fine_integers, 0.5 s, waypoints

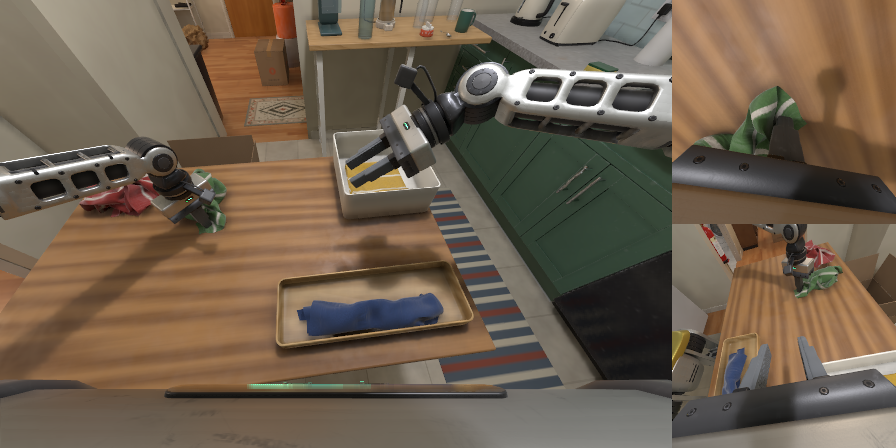R 426 -36 1067, -11 81 -58, 99 13 0, 38. L 459 343 864, 1 0 -100, -82 57 -1, 0. Base. Head 0 54. Camera 113 0 1339, 58 0 -81, 0 -100 0
42583,-3597,106675,-15215,-17271,-7863,3847,45932,34288,86387,-14551,27793,-61,0,0,0,0,3,9479

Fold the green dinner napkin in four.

42604,-3572,106654,-15312,-17249,-7835,3847,43611,35908,86084,-14699,27775,16,0,3,7,3,9,9474
